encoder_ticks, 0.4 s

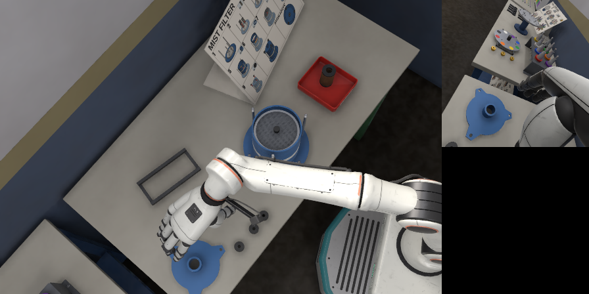R joints -6 19 74 8 76 -77, 682 175 1051, -2 -1 -100, 59 81 -2, 136, tips 19 -28 171, 31 161 172, 6 161 176, -19 158 170, -40 157 139. Torso joints 390. Camera 474 298 2308, 18 -27 -95, -95 -29 -9
1984,2269,2891,2143,2910,1170,136,19,-28,171,31,161,172,6,161,176,-19,158,170,-40,157,139,390

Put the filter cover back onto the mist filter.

1908,2308,2909,2163,2770,1293,136,19,-28,171,31,161,172,6,161,176,-19,158,171,-40,158,138,390
